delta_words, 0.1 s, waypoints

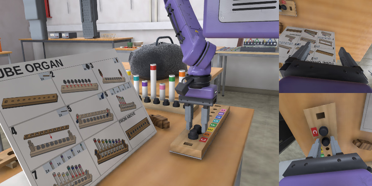R 160 281 640, 2 100 1, -87 1 50, 34. L -121 3 409, 0 100 0, -55 0 -83, 94. Base. Camera 330, -1 27 96, 100 2 0

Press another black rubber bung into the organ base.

R left 1 up 9 near 1 tipaway 0 L right 0 tipaway 0
